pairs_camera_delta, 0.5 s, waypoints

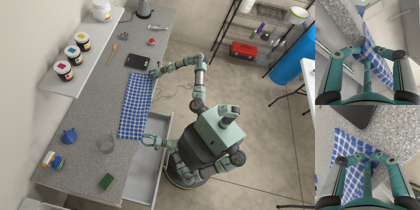R -65 -272 1799, -72 19 67, 65 53 55, 16, tips 0 -16 147, 14 8 146, -14 8 147. L -112 257 1524, -96 -27 -2, 15 -49 -86, 37, tips 0 26 146, 23 -13 146, -23 -13 146. Camera 2348, 10 -50 -86

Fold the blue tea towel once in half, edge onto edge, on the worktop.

R: position x=+0 y=+0 z=+0 grip=+1 index index_x=+0 index_y=+1 index_z=+1 middle middle_x=-1 middle_y=+1 middle_z=+1 | L: position x=-4 y=-13 z=-19 grip=-1 thumb thumb_x=+0 thumb_y=+0 thumb_z=+0 index index_x=+0 index_y=+1 index_z=+0 middle middle_x=+0 middle_y=+0 middle_z=+0
